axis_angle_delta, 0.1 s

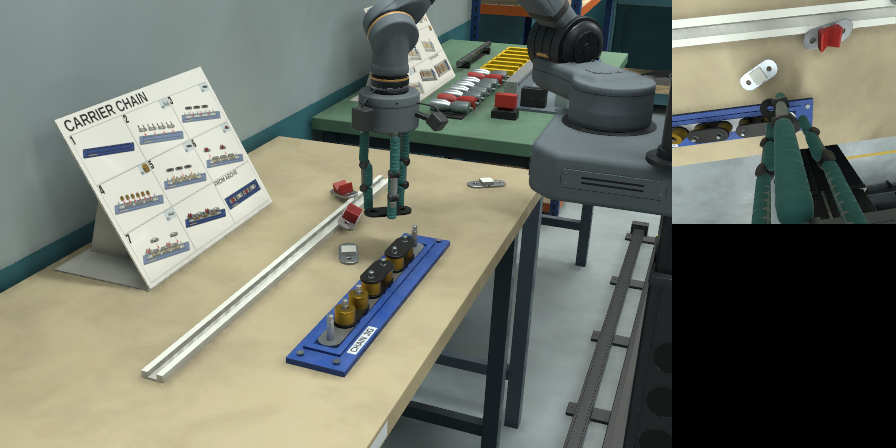R 390 176 941, 0 0 -100, 59 -80 0, 48. Base. Camera -81 1454 1471, 37 -84 -39, -91 -41 0

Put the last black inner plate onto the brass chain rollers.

position: -0.7 5.0 0.4; rotation: 0.07 -0.03 1.00 9.0; gripper: 4.0
base: 0.0 0.0 0.0
